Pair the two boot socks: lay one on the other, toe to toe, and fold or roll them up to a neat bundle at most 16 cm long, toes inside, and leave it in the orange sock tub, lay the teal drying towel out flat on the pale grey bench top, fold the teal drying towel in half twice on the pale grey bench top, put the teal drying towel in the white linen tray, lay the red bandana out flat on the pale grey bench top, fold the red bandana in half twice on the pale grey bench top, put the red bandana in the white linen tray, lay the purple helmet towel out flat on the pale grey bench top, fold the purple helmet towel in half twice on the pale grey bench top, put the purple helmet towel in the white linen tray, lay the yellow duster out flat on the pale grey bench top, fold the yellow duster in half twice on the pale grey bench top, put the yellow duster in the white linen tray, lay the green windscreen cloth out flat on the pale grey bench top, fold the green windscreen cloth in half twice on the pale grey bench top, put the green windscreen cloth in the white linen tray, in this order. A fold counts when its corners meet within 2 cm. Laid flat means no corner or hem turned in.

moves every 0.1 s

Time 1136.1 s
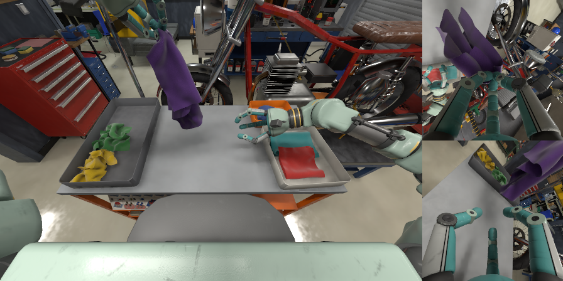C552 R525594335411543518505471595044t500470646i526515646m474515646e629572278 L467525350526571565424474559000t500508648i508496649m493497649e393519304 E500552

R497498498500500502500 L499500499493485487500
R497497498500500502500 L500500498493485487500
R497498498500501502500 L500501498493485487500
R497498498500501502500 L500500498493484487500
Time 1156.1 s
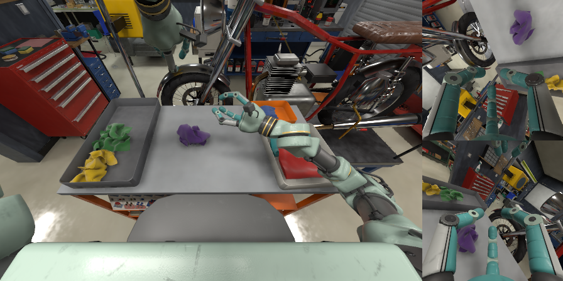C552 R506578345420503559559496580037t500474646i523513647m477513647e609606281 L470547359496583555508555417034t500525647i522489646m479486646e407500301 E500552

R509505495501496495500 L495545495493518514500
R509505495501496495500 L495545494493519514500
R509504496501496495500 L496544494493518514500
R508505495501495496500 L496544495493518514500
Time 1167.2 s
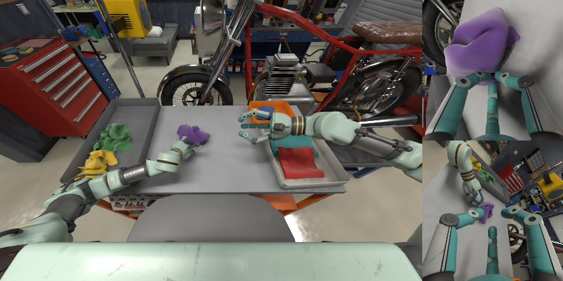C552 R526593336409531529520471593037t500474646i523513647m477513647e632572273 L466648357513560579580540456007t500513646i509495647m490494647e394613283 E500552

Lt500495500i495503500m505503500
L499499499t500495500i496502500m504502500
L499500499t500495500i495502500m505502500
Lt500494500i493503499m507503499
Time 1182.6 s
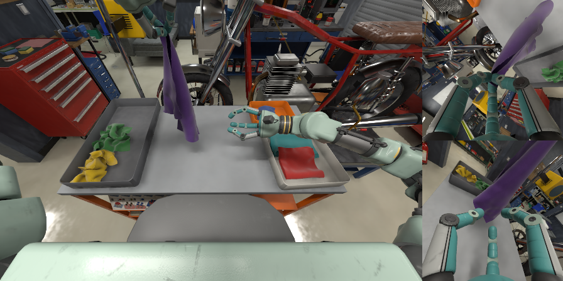C552 R517591339406522527524487596037t500474646i523513647m477513647e627577279 L468527356514578561487563423000t500505644i507497646m491494647e401516308 E500552

R492497500497500503500 L500499500498485491500
R492497500497500503500 L500499500499485491500e504497500
R492497500497500503500 L499498500499485491500e504497500
R492497499497500503500 L499499500498485492500
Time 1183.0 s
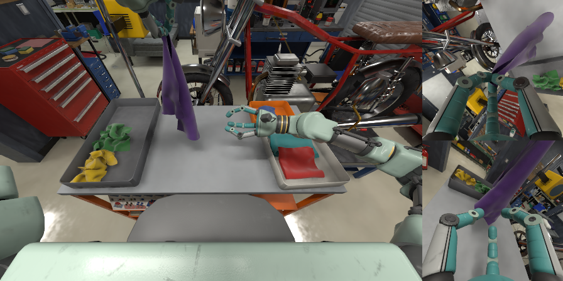C552 R514590339405519526525491596037t500474646i523513647m477513647e626578281 L468527357511578562507562422000t500505644i507497646m491494647e401514307 E500552

R492497499497500503500 L499498500498485492500
R492497499497500503500 L499498500498485492500
R492498500497500503500 L499498500498485491500
R492497500497500503500 L499498500499485491500
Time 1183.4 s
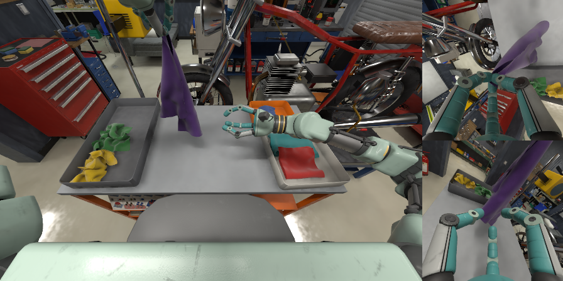C552 R512590339405517526525495597037t500474646i523513647m477513647e624579282 L468527357508578562523559423000t500505644i507497646m491494647e402510306 E500552

R492497501497501503500 L500498500499485491500
R492497500 L500499500499486492500
R493498500498501502500 L500499500499488493500
R494498499 L499499500499491495500
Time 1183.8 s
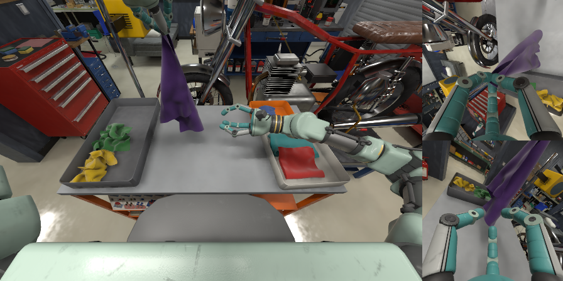C552 R510589340405515526526499597037t500474646i523513647m477513647e623580284 L468527357505578562543554428000t500505644i507497646m491494647e403508305 E500552

R496498499499500501500 L499499500499494496500
hold
hold
hold
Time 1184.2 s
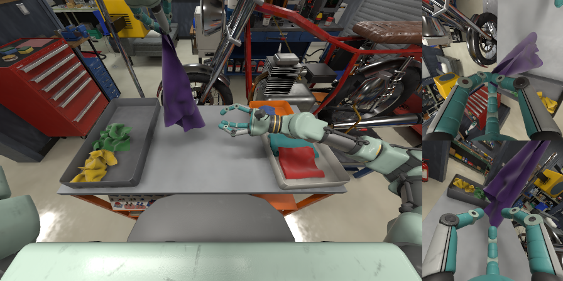C552 R509589340404514526526500597037t500474646i523513647m477513647e623580284 L468527358505579561548552429000t500505644i507497646m491494647e403507304 E500552

R499499499
hold
hold
hold
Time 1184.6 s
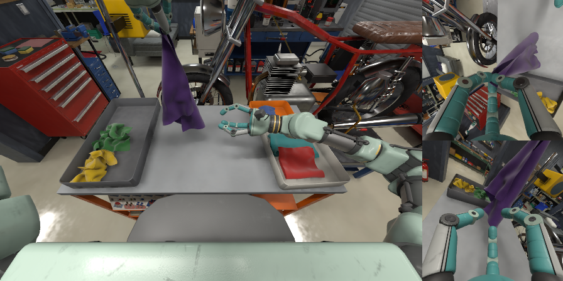C552 R509589340404514526526500597037t500474646i523513647m477513647e622580284 L468527358505579561549552430000t500505644i507497646m491494647e403507304 E500552

hold
hold
hold
hold
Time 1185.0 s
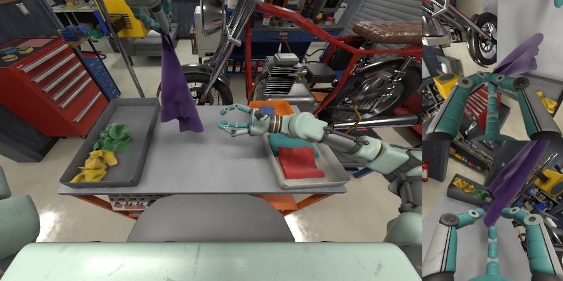C552 R509589340404514526526500597037t500474646i523513647m477513647e622580284 L468527358505579561549552430000t500505644i507497646m491494647e403507304 E500552

hold
hold
hold
hold
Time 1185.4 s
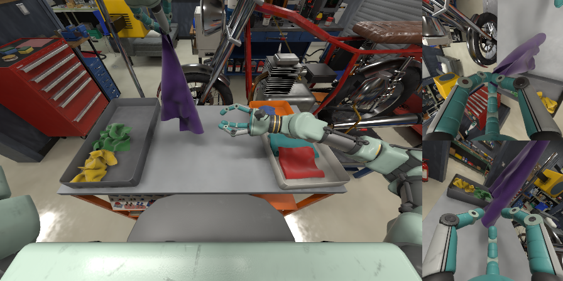C552 R509589340404514526526500597037t500474646i523513647m477513647e622580284 L468527358505579561549552430000t500505644i507497646m491494647e403507304 E500552

hold
hold
hold
hold
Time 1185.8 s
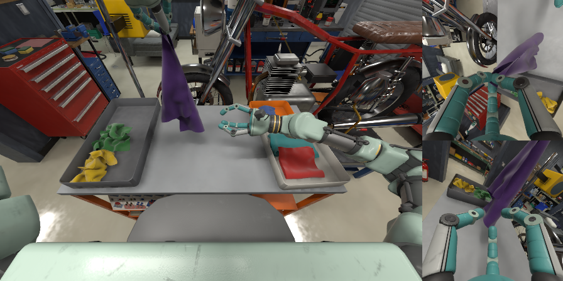C552 R509589340404514526526500597037t500474646i523513647m477513647e622580284 L468527358505579561549552430000t500505644i507497646m491494647e403507304 E500552

hold
hold
hold
hold
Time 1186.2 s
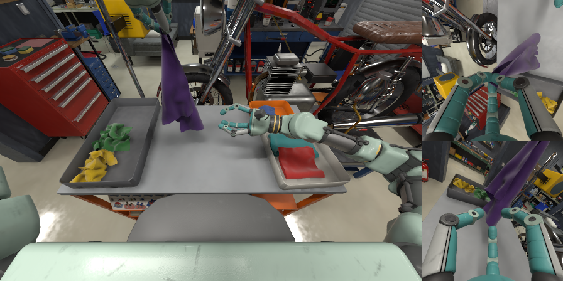C552 R509589340404514526526500597037t500474646i523513647m477513647e622580284 L468527358505579561549552430000t500505644i507497646m491494647e403507304 E500552

hold
hold
hold
hold
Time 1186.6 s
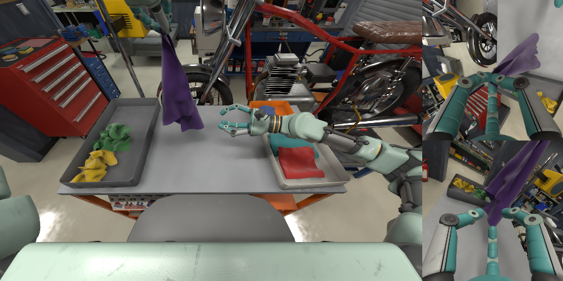C552 R509589340404514526526500597037t500474646i523513647m477513647e622580284 L468527358505579561549552430000t500505644i507497646m491494647e403507304 E500552

hold
hold
hold
hold
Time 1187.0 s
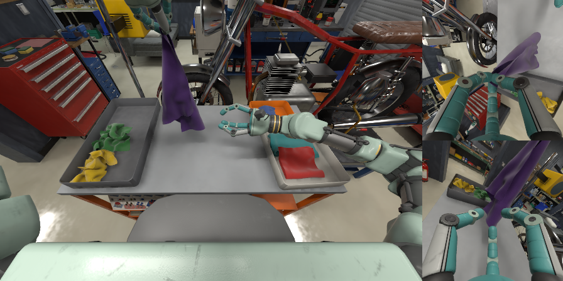C552 R509589340404514526526500597037t500474646i523513647m477513647e622580284 L468527358505579561549552429000t500505644i507497646m491494647e403507304 E500552

hold
hold
hold
hold
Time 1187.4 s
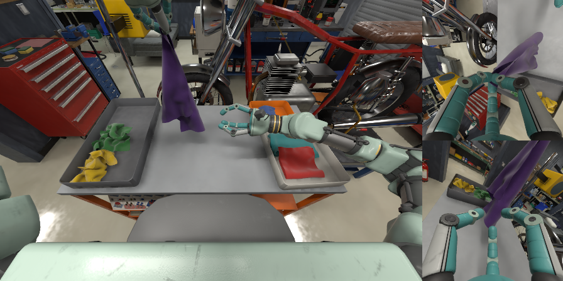C552 R509589340404514526526500597037t500474646i523513647m477513647e622580284 L468527358505579561549552429000t500505644i507497646m491494647e403507304 E500552

hold
hold
hold
hold
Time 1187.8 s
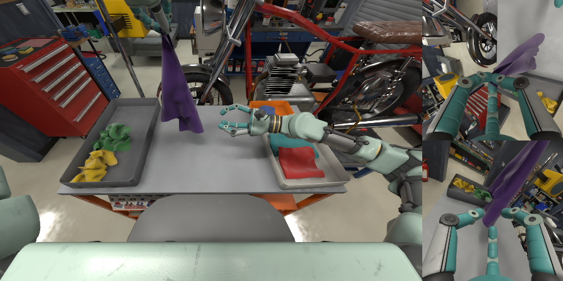C552 R509589340404514526526500597037t500474646i523513647m477513647e622580284 L468527358505579561549552429000t500505644i507497646m491494647e403507304 E500552

hold
hold
hold
hold
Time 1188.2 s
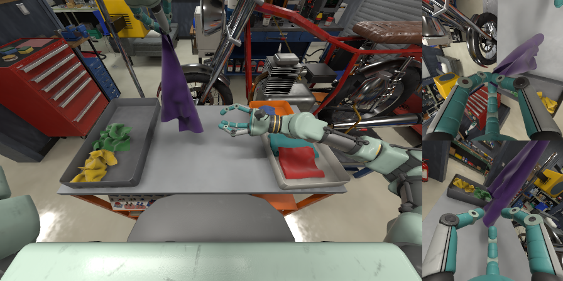C552 R509589340404514526526500597037t500474646i523513647m477513647e622580284 L468527358505579561549552430000t500505644i507497646m491494647e403507304 E500552

hold
hold
hold
hold
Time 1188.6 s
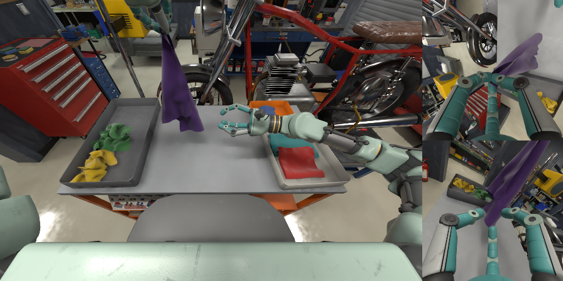C552 R509589340404514526526500597037t500474646i523513647m477513647e622580284 L468527358505579561549552430000t500505644i507497646m491494647e403507304 E500552

hold
hold
hold
hold
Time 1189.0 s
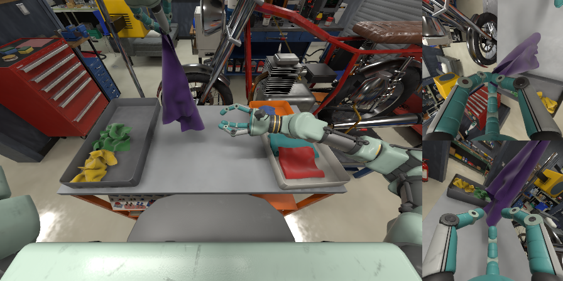C552 R509589340404514526526500597037t500474646i523513647m477513647e622580284 L468527358505579561549552430000t500505644i507497646m491494647e403507304 E500552

hold
hold
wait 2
R499500498504500500500t500498500i502501500m498501500
R498501498508501499500
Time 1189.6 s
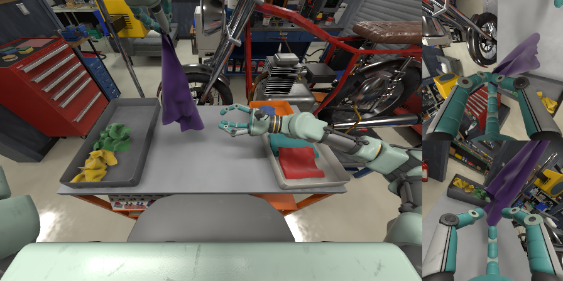C552 R509589340404514526526499597037t500473646i523513647m477513647e622580284 L468527358505579561549552430000t500505644i507497646m491494647e403507304 E500552

R497503497514503498500i502501500
R496504498519504498500
R493506497522504497500
R490507497523504497500
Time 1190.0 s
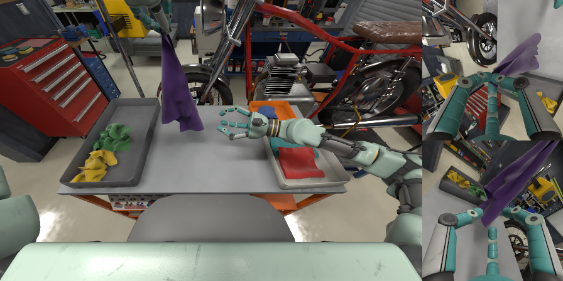C552 R508591340406511531529481594041t500472646i525514647m476514647e622583283 L468527358505579561549552429000t500505644i507497646m491494647e403507304 E500552

R487507497523504497500
R485506497523504497500
R483505497523504497500
R482505496522504497500
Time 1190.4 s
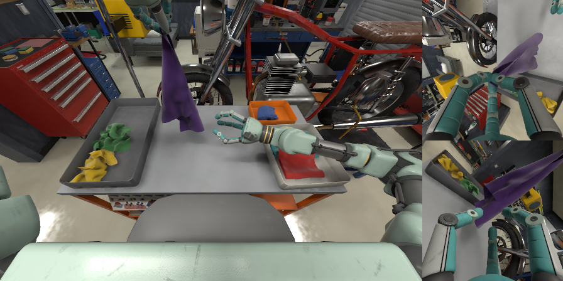C552 R505593340407506537532460586041t500472646i525514647m476514647e621581287 L468527358505579561549552430000t500505644i507497646m491494647e403507304 E500552

R481505496522505497500
R480506497522505497500
R478506497523505497500
R477506497523505497500
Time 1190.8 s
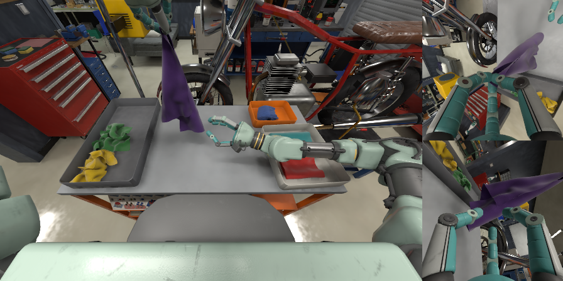C552 R498596340410498543534437569041t500472646i525514647m475514647e616578293 L468527358505579561549552429000t500505644i507497646m491494647e403507304 E500552

R476506497523505497500
R476505498523504497500
R475505498522504497500
R473506499519504497500
